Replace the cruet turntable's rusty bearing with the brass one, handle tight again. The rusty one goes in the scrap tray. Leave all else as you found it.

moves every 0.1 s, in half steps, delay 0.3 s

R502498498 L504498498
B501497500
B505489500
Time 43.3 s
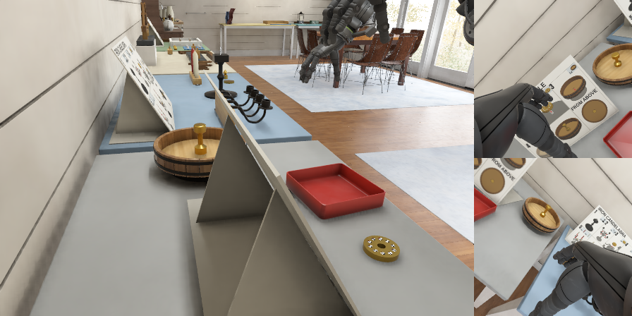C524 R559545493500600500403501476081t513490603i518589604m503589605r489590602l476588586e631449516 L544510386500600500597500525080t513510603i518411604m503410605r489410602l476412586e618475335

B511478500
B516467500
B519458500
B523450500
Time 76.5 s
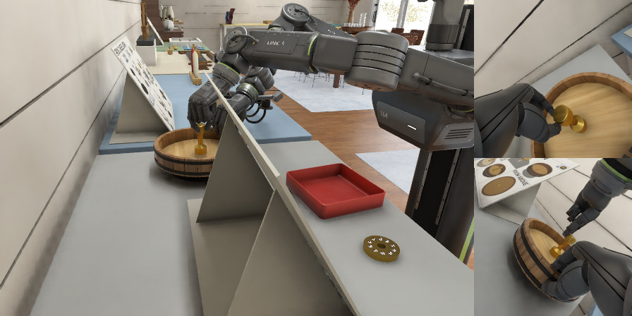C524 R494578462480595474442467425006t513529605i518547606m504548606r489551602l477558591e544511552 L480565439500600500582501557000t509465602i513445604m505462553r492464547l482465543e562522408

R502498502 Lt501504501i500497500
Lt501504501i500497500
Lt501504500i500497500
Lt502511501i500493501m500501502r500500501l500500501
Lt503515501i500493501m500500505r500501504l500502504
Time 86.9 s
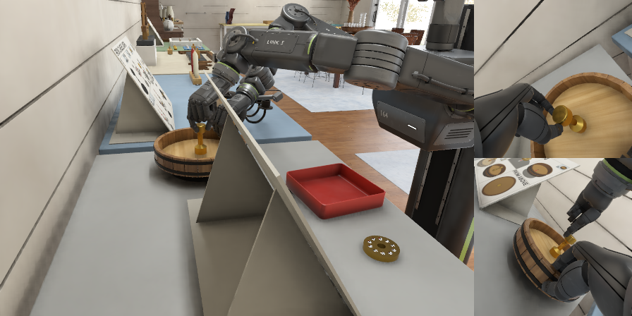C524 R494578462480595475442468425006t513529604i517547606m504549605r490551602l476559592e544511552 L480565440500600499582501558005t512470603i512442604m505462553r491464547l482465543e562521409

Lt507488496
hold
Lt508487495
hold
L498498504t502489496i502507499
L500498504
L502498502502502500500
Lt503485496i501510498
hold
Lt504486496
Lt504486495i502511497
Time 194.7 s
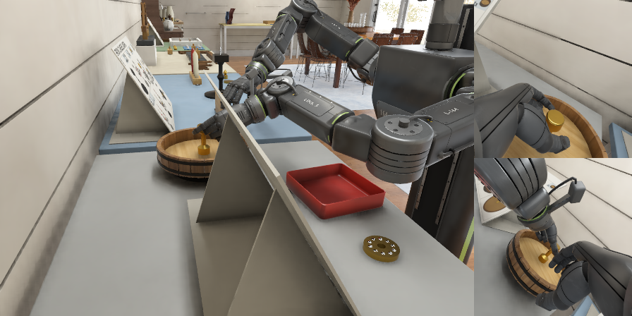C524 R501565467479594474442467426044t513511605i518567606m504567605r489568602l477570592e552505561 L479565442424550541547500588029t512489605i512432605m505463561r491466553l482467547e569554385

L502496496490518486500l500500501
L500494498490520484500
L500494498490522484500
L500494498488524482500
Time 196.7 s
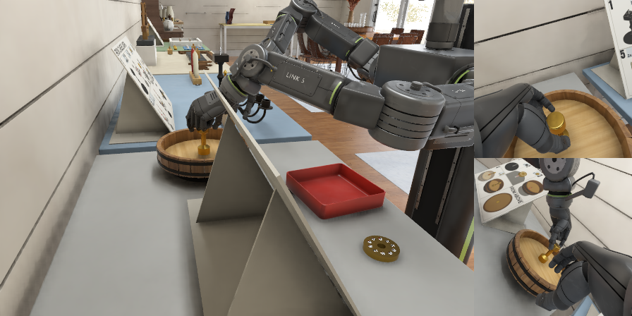C524 R501565467479594474442467426044t513511605i518567606m504567605r489568602l477570592e551505561 L479565441486591540595501531028t513489604i512433605m505464562r491466555l482467550e568539385

L502498502474538498500
L502498504474536498500
L500498502476536498500
L500498502478536498500e490488522
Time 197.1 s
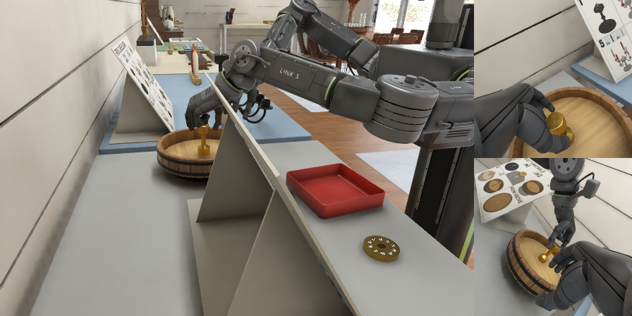C524 R501565467479594474442467426044t513511605i518567606m504567605r489568602l477570592e551505561 L480565441495596528600502509028t513489604i512433605m505464562r491466555l482467550e567537388

L500498502482536498500
L502498502484534498500
L504500502486534500500
L502500502486534500500
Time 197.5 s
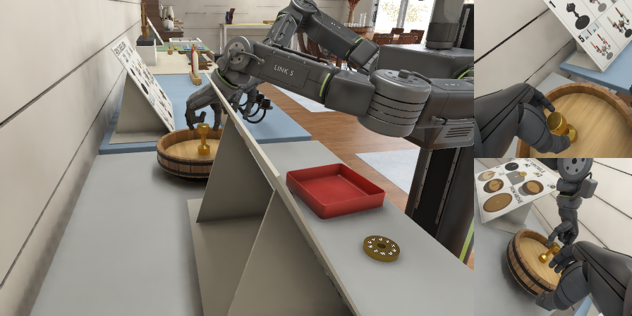C524 R500565467479594474442467426044t513511605i518567606m504567605r489568602l477570592e551505561 L480565441501599516599501488028t513489604i512433605m505464562r491466555l482467550e565535391

L502500500488534502500
L504498502490534502500
L504498500492532504500
L504498500494532504500
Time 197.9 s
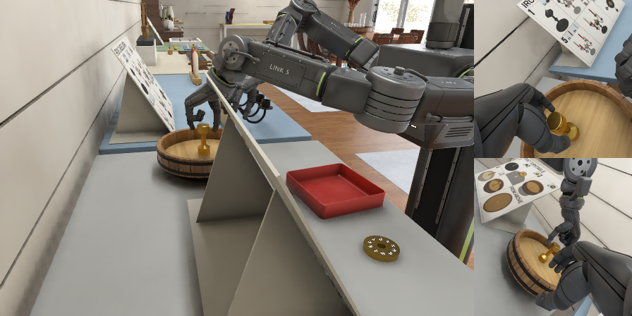C524 R501565467479594474442467426044t513511605i518567606m504567605r489568602l477570592e551505561 L480565441503600507595499469028t513489604i512433605m505464562r491466555l482467550e564535394

L504498500496530504500
L504498500496528504500
L504500500496526504500
L502500498498526504500
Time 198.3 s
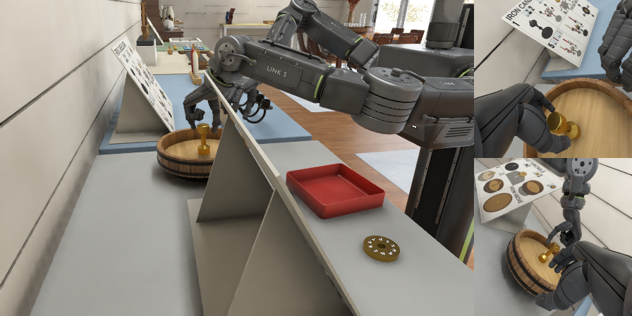C524 R501565467479594474442467426044t513511605i518567606m504567605r489568602l477570592e551505561 L480565441502600503588500452028t513489604i512433605m505464562r491466555l482467550e564536395

L502500500498524502500
L502500500498520502500
L504498500500514502500
hold
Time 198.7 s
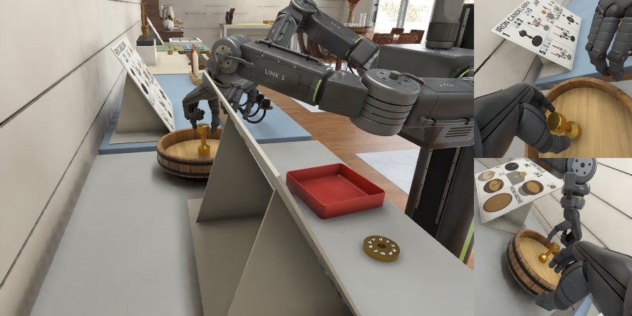C524 R501565467479594474442467426044t513511605i518567606m504567605r489568602l477570592e551505561 L480565441500600501580500440028t513489604i512433605m505464562r491466555l482467550e563537396

hold
hold
hold
L502500500t500495500i500505500
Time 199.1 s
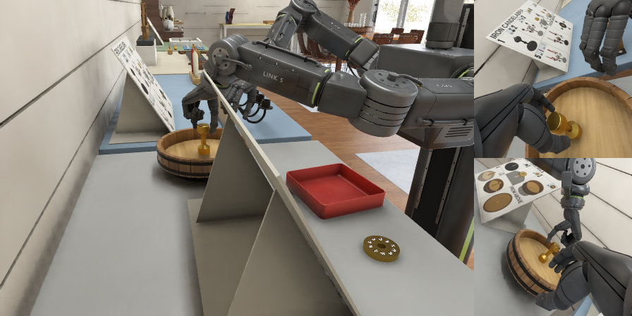C524 R501565467479594474442467426044t513511605i518567606m504567605r489568602l477570592e551505561 L480565441500600501576501435028t513489604i512433605m505464562r491466555l482467550e563537396

hold
Lt500495500i500505500
Lt500496500i500505500
Lt500496500i500505500
Lt500496500i500505500
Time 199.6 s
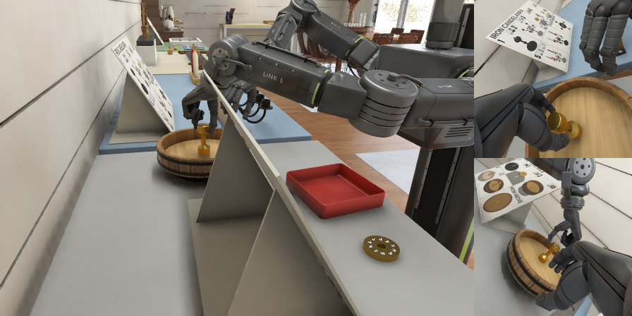C524 R501565467479594474442467426044t513511605i518567606m504567605r489568602l477570592e551505561 L480565441500600501576501435021t513484604i512438605m505464562r491466555l482467550e563537396

Lt500496500i500505500
Lt499500500i500501500
Lt500494499i501507499m500500499
Lt501487497i502514496m500500497r500500498l500500498
Lt502482495i503518494l501500498
Lm500500497r500500497
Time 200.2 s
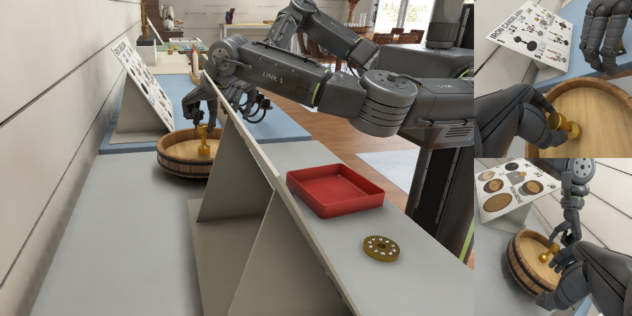C524 R500565467479594474442467426044t513511605i518567606m504567605r489568602l477570592e551505561 L480565441500600501576501435014t513480604i513443605m505464560r491466554l482467549e563537396

L504498500500494500500t501481495i502518494m500500497l501500498
L504496500500480500500t501482495r500500498
L504496498500464500500m500500497r500500498l500500498
L502496498500446500500e508480488
L504498498500432500500m500500497r500500498l500500498
L504498498500422500500
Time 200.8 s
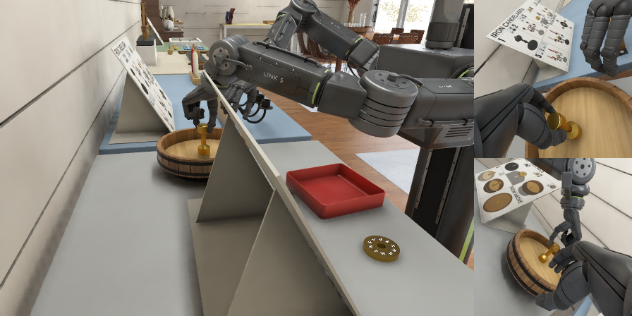C524 R500565468479594474442467426044t513511605i518567606m504567605r489568602l477570592e551505561 L480565441500600501580501440014t512480604i512443605m505464557r492466552l483467547e563537395

L504498498500416500500m500499498r500499498l500499498
L504498500500412502500
L504496500500412502500e492458538
L504496500500416502500r500499498l500499499e492442550
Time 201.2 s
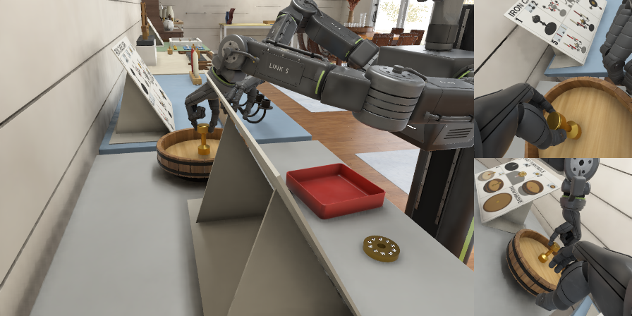C524 R500565468479594474442467426044t513511605i518567606m504567605r489568602l477570592e552505561 L480565441500600501596500473014t512479604i512443605m505463554r492466550l482467545e564533394

L504496500498424500500e492438558
L504496500498436500500e492448560
L504496500498452500500e494462552
L504494500
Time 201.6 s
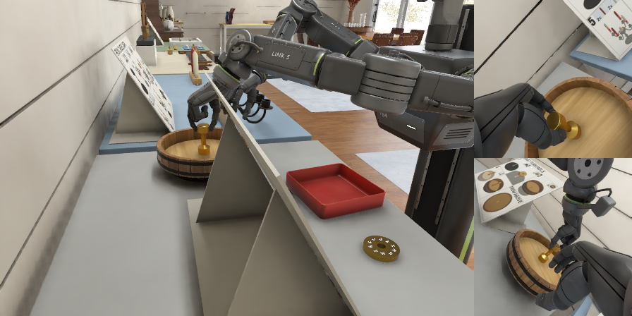C524 R500565467479594474442467426044t513511605i518567606m504567605r489568602l477570592e552505561 L480565441499600501598500521014t512479604i512443605m505463553r492465548l482466543e563525401

L504492500e500484522
L504492500500496500500
hold
hold
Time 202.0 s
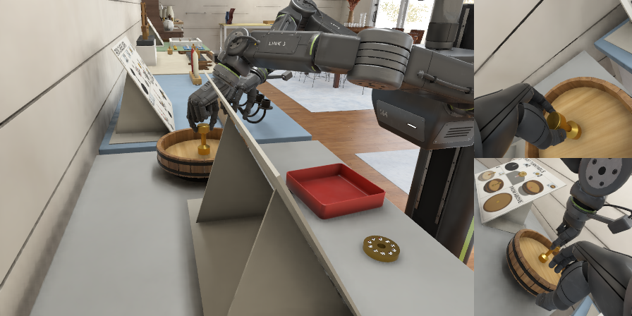C524 R500565468479594474442467426044t513511605i518567606m504567605r489568602l477570592e551505561 L479565441499600500589501545014t512479604i512442605m505463553r492465547l482466543e563520407

hold
hold
L504498500t503483495i503519494r500499500l500499500
hold
hold
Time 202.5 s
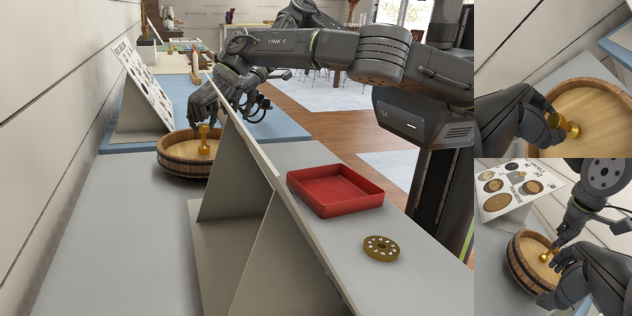C524 R500565467479594474442467426044t513511605i518567606m504567605r489568602l477570592e552505561 L479565441499600500589501546014t512479604i512442605m505463553r492464547l482465543e563519407

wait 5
Lt502487497i502514496
Lt501496499i501505499
Lt500501500i500499500
Lt500501500i500499500
Lt500502500i500499500
Lt500503500i500499500
L502500498t500506500i500495500m500500501r500501501l500501501
Lt500507500i500492500m500501505r500501504
Li501494500m500501506r500501503l500502504
Lm500501506r500501506l500501503
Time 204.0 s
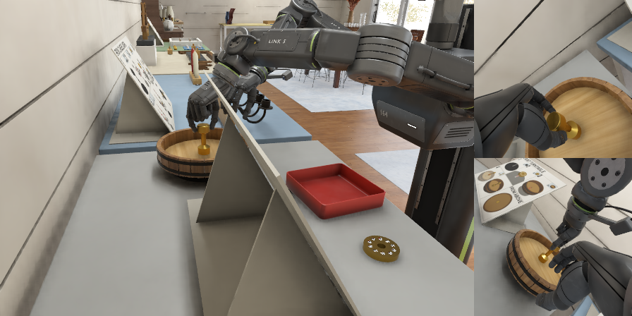C524 R501565468479594474442467426044t513511605i518567606m504567605r489568602l477570592e551505561 L479565442499600500589501546020t512483604i512438605m505463553r492464547l482465543e563519407

Lm500500504r500501504l501501505
Lt501501500m500500503r500501504
hold
L504498498l500500501
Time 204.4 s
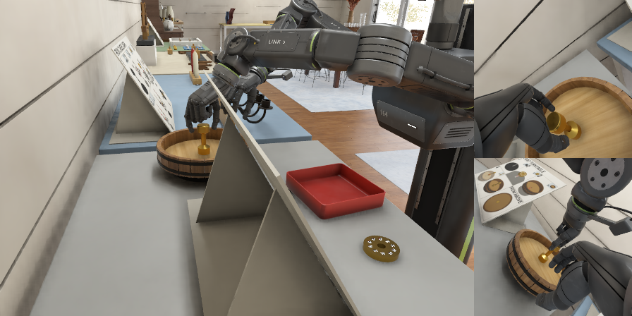C524 R500565468479594474442467426044t513511605i518567606m504567605r489568602l477570592e552505561 L479565442499600500589501546028t512488604i513432605m505464560r492466554l482467547e563519407

L504496496500502500500l500500501e502494500
L504496496500514500500
L504496498500528500500
L504498498500546500500
L504498498500562500500
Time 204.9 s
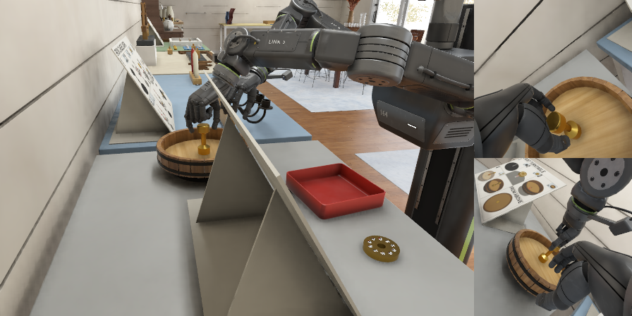C524 R500565468479594474442467426044t513511605i518567606m504567605r489568602l477570592e551505561 L479565441499600500589501545028t513489604i513432605m505464562r492467555l482467550e563518407

L502498498500574500500
L502498498502584500500e510526454
L502498498502588500500
L504500498502590502500
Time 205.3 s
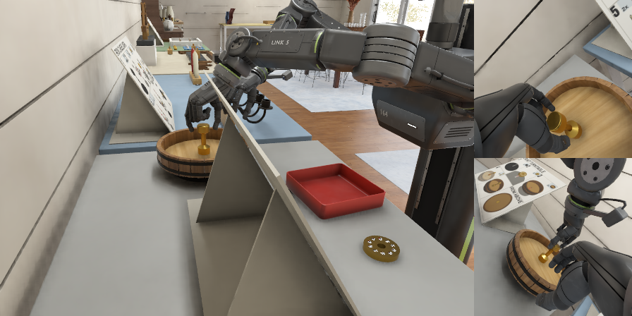C524 R501565468479594474442467426044t513511605i518567606m504567605r489568602l477570592e551505561 L480565441500600500598500520028t513489604i513432605m505464562r492467555l482467550e565520400

L502498498502586502500
L502498498502578502500
L502498498502568502500
L502498500502554502500
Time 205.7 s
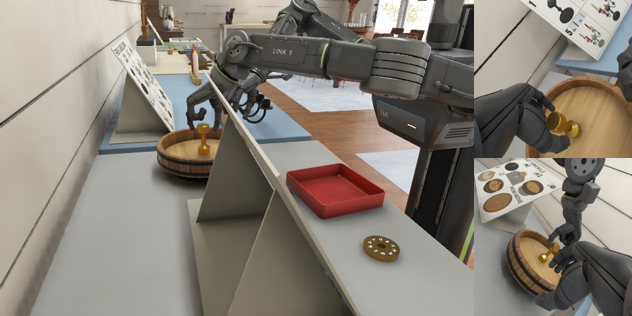C524 R501565467479594474442467426044t513511605i518567606m504567605r489568602l477570592e552505561 L480565441500600500596500471028t513489604i513432605m505464562r492467555l482467550e566525394

L504500500500536500500
L504500500500518500500
hold
hold
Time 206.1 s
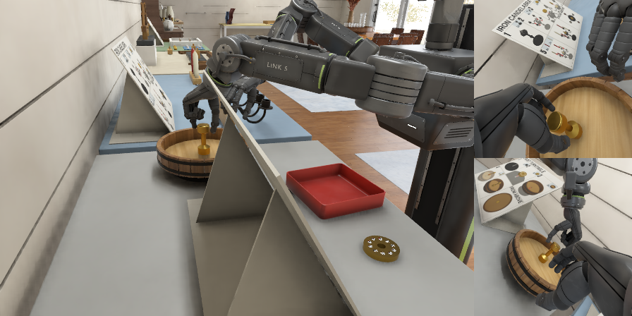C524 R500565467479594474442467426044t513511605i518567606m504567605r489568602l477570592e552505561 L480565441500600501579501439028t513489604i513432605m505464562r492467555l482467550e564531395

hold
L502498500
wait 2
Lt500495500i500505500
hold
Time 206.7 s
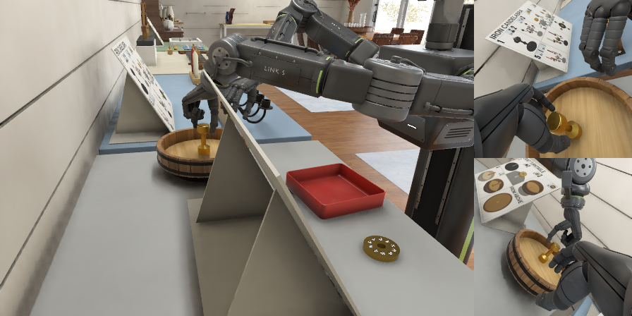C524 R501565467479594474442467426044t513511605i518567606m504567605r489568602l477570592e552505561 L480565441500600501576501435028t513489604i513432605m505464562r492467555l482467550e564531396

Lt500495500i500505500
Lt500496500i500505500
Lt500496500i500505500
Li500506500
